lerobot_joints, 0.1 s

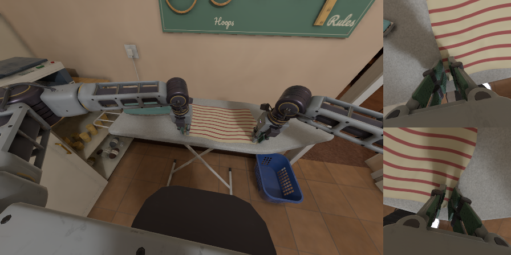R joints 86 62 -86 121 -102 82 -122, 524 -218 903, 24 5 -97, 3 -100 -4, 16. L joints 92 47 -93 119 -102 82 -106, 519 116 903, 25 -3 -97, 1 -100 3, 16. Torso joints 254. Camera 102 13 1344, 69 12 -71, 17 -99 0
{"right_j1.pos": 86.0, "right_j2.pos": 62.2, "right_j3.pos": -85.9, "right_j4.pos": 121.1, "right_j5.pos": -102.1, "right_j6.pos": 81.9, "right_j7.pos": -121.8, "right_grip.pos": 14, "left_j1.pos": 92.3, "left_j2.pos": 47.0, "left_j3.pos": -92.8, "left_j4.pos": 118.6, "left_j5.pos": -102.5, "left_j6.pos": 82.3, "left_j7.pos": -106.3, "left_grip.pos": 14, "t1.pos": 254.0}

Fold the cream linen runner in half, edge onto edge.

{"right_j1.pos": 85.8, "right_j2.pos": 61.3, "right_j3.pos": -86.0, "right_j4.pos": 121.2, "right_j5.pos": -102.7, "right_j6.pos": 81.9, "right_j7.pos": -121.1, "right_grip.pos": 8, "left_j1.pos": 92.0, "left_j2.pos": 46.2, "left_j3.pos": -92.8, "left_j4.pos": 118.5, "left_j5.pos": -102.9, "left_j6.pos": 81.8, "left_j7.pos": -105.4, "left_grip.pos": 8, "t1.pos": 253.9}
